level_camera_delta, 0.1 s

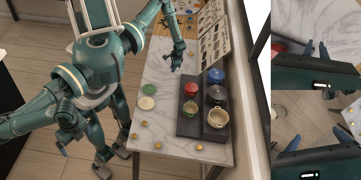R -224 836 459, 0 100 0, 63 0 78, 110. L 261 1112 1171, -7 99 10, -9 -11 99, 24. Base. Camera 1216, 1 75 66, 100 -1 0

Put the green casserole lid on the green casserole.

R500500500 L473518488499502503500 B500500500
